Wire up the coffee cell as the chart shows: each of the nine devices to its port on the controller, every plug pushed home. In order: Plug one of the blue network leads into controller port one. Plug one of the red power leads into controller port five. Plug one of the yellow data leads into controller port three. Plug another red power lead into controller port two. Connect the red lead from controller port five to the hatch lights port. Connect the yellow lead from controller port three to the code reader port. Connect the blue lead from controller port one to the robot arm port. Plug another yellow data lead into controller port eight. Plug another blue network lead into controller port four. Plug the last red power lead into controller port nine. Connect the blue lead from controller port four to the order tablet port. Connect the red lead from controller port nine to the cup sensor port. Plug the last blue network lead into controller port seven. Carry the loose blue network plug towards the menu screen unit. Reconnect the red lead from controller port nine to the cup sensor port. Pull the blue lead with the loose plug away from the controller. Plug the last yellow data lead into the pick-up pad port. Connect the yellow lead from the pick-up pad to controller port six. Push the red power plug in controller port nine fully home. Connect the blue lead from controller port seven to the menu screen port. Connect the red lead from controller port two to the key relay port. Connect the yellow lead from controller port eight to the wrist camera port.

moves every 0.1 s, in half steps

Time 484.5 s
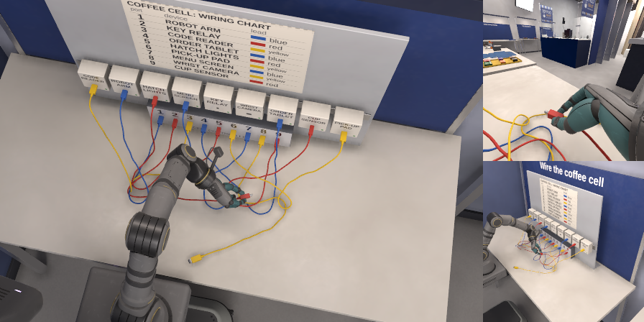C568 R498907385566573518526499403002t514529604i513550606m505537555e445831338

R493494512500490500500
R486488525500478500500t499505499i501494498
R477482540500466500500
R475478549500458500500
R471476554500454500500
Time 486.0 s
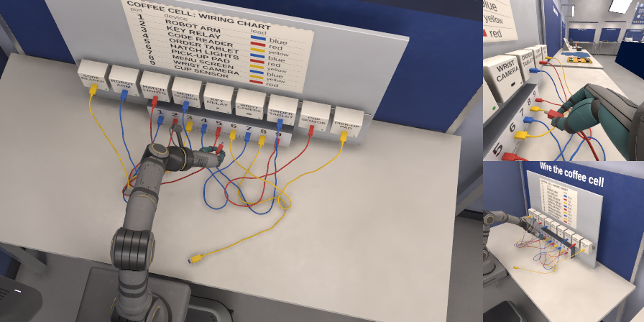C568 R481894416529573561591500458002t514529605i513549605m505537555e439824328

R482474579502458501500t500507498i501493498
R493476585500468500500t500509497i501492497m500501499
R502482582500478500500t500510497i501491497m500501498
R507488566t501511496i502490496
R508492549t501512496i502489496
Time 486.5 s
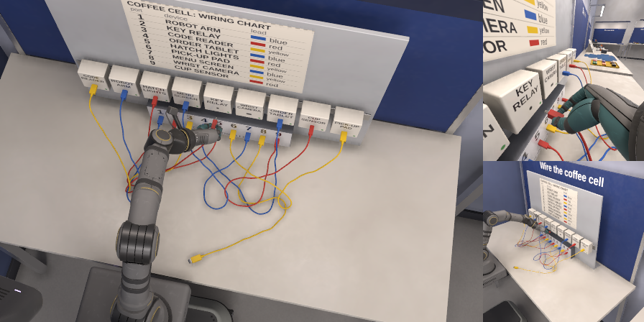C568 R479890433515574566598500478002t514529604i513549605m505538554e441827333

R506496528
R503498512m500500499
Rt500510497i501491497
Rt500506498i501494498
Rt500505499i501495499m500500501
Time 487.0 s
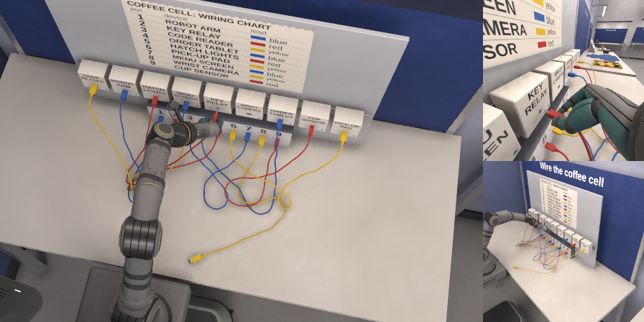C568 R479889436514573566598500479002t514529604i513549605m505538553e442829336

Rm500499502
hold
Rt500506498
hold
hold
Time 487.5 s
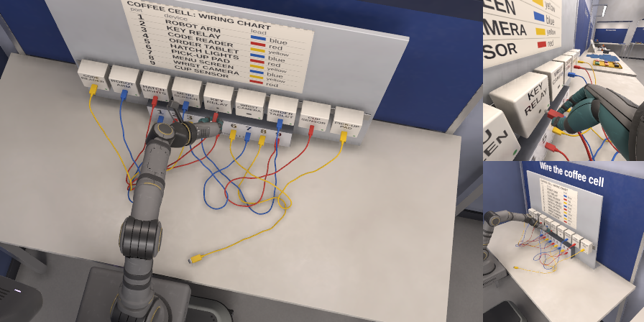C568 R479889436514573566598500479002t514529605i514550606m505537555e442829336

R503500500
hold
hold
R503504502500498500500
R502510507
R504510511
